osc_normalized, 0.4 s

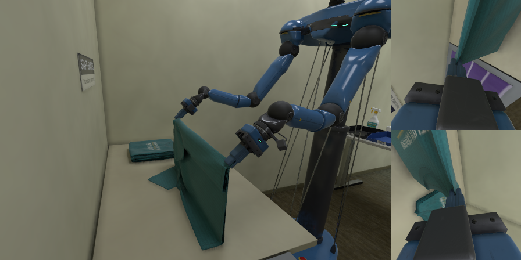R 753 -319 315, 74 0 -67, 67 0 74, 4. L 757 324 311, 74 -1 -67, -67 0 -74, 3. Base. Camera 1061 823 571, -34 -90 -27, -94 34 3

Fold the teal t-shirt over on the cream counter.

[-0.162, 0.000, -0.190, 0.000, 0.006, 0.001, 1.00, -0.171, -0.003, -0.177, -0.001, 0.006, -0.001, 1.00, 0.000, 0.000, 0.000]
